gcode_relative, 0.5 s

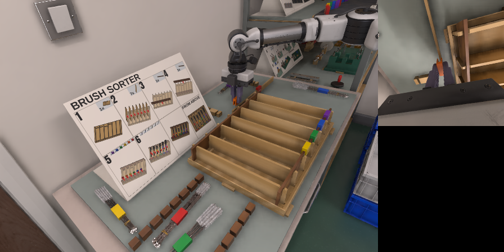R 850 -3 875, 0 -1 -100, -100 0 0, 12. Base. Camera 455 673 1308, 58 -57 -58, -75 -65 -10

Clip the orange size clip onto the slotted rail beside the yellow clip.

G91 G1 X-33.3 Y23.9 Z59.5 A0.0 B0.0 C0.0 S0.2
